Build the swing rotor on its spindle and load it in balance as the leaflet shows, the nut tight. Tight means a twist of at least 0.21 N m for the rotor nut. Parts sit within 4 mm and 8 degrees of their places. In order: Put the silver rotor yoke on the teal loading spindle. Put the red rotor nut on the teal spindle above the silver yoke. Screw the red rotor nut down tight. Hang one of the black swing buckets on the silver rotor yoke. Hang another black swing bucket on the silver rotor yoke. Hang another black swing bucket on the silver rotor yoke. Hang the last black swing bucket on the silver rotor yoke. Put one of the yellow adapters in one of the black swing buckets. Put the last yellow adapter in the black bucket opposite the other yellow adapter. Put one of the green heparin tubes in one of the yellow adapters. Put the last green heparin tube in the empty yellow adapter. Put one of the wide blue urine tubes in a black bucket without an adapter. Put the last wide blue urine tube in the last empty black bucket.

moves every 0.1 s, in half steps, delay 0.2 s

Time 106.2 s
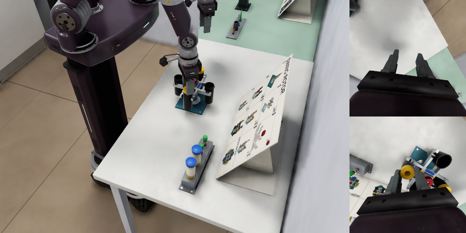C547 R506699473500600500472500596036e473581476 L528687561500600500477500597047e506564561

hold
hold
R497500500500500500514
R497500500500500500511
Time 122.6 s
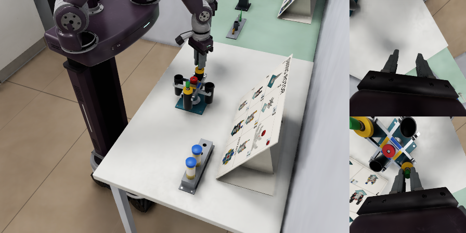C547 R519694503500600500445501583029e475583495 L528687561500600500477500597047e506564561

hold
R497496500
R497492500
R497482500
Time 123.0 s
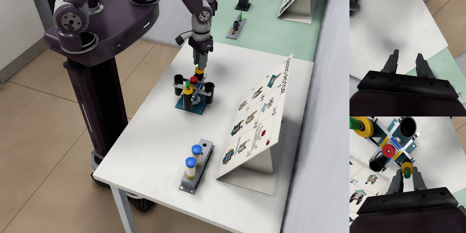C547 R519694503500600500445501583027e475583495 L528687561500600500477500597047e506563561

R497468494
R495450476
R492440452500498500526
R489454417500496500500
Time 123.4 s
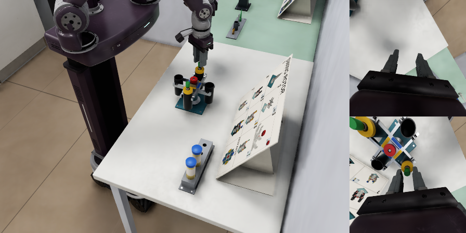C547 R519689502500600500445501583027e472578493 L528687561500600499477500597047e506563561

R486478387501496501500
R485498373501496501500
R487510369499496501500
R487514369497496500500
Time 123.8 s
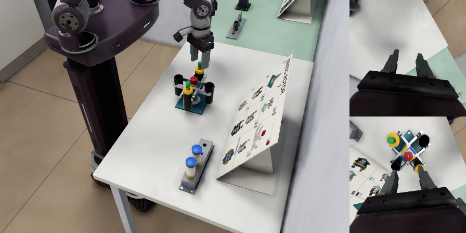C547 R517681483501600501443499582053e469573480 L528687561500600499477500597047e506564561

R484514372497494500500
R484514372497494500500
R487514369497496500500
R488516367499496499500
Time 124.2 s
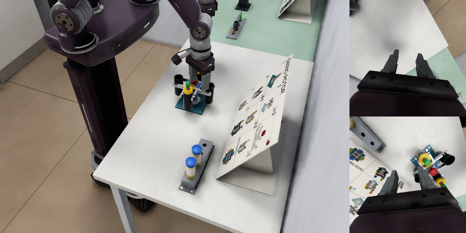C547 R515684455500600501439499579053e469576464 L528687561500600499477500597047e506563561

R488520370499496499500
R487518372497496500500
R484516372497494500500
R486518387
